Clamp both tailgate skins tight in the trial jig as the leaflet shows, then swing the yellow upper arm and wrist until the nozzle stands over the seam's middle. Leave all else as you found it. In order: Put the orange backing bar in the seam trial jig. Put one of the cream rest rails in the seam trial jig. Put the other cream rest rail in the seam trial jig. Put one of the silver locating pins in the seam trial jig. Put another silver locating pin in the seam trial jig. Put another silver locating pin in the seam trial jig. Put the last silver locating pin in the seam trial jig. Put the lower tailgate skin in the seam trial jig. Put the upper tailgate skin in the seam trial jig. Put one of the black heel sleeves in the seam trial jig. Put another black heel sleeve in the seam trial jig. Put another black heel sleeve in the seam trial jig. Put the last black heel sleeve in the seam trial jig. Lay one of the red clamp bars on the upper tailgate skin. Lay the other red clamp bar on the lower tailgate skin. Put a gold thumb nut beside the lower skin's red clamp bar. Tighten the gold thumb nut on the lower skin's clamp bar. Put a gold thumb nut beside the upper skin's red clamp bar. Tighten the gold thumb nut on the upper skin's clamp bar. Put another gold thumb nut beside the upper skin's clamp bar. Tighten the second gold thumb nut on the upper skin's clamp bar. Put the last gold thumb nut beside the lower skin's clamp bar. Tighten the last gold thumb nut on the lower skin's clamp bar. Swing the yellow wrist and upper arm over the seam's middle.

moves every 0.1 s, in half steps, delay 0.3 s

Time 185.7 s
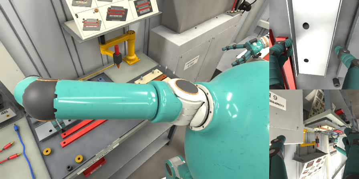C548 R633634430417556502498500400126t500425646i512574647m488574647e714633370 L413666346505600494439507579092t500555646i512446647m488446647e455570303

hold
Li500499500
hold
Li500498500
Lt500504500
Lt500497500i500505500m500504500
Lt500490500i500511500m500510500
Lt500483499i500515500m500514500
hold
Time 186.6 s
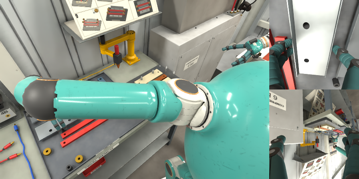C548 R633634430417556502498500400126t500425646i512574647m488574647e714633370 L413666346505600495439507579088t500551646i512446647m488446647e455570303

Lt500484499i500514500m500513500
hold
Lt500484499
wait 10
L500498500
L500494500
L500490500
L500488502
L500490500t500482498i500514499m500513499
